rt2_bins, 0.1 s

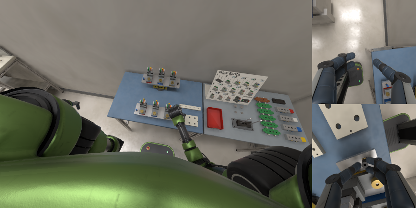R 431 -84 82, -1 1 -100, -97 25 1, 10, tips 0 -15 146, 12 13 147, -12 10 146. L 237 570 337, 11 23 -97, 98 -19 7, 41, tips 0 30 145, 12 -29 146, -12 -29 147. Base. Camera 93 13 962, 43 8 -90, 19 -98 0

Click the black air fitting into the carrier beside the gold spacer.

0 125 117 144 128 128 121 203 128 128 128 128 130 128 128 129 129 128 128 128 128 128 128 171 128 128 128 128 128 128 128 128 128 128 128 128
